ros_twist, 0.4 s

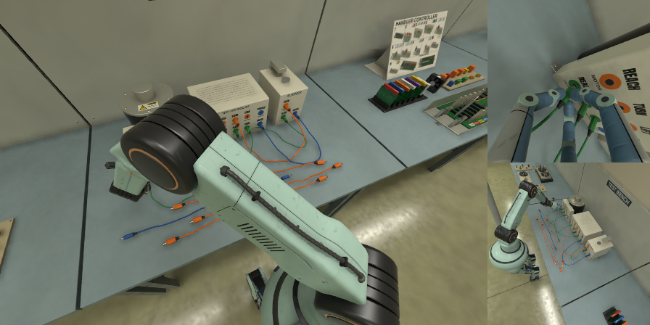R 576 373 63, 79 -1 -61, 30 -87 40, 11, tips 0 -15 146, 10 5 144, -13 8 146. Base. Head -22 55. Camera 39 183 670, 53 -21 -82, -38 -93 0

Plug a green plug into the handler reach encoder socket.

twist: {linear: {x: 0.004, y: 0.003, z: 0.000}, angular: {x: 0.00, y: 0.00, z: 0.00}}
gripper: {position: 0.000}
thumb: {thumb_x: 0.000, thumb_y: 0.000, thumb_z: 0.000}
index: {index_x: 0.000, index_y: 0.000, index_z: 0.000}
middle: {middle_x: 0.000, middle_y: 0.000, middle_z: 0.000}
cmd_vel: {linear: {x: 0.000, y: 0.000}, angular: {z: 0.000}}
head: {pan: 0.00, tilt: 0.00}
